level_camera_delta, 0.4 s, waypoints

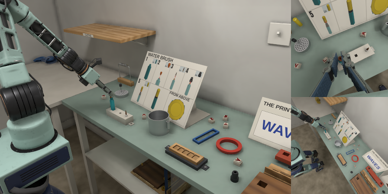R -212 508 1142, 52 80 31, 52 -1 -85, 12. Base. Camera 638, -3 43 90, 100 7 0

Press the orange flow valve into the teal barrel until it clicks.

R500500500500500500518 B500500500
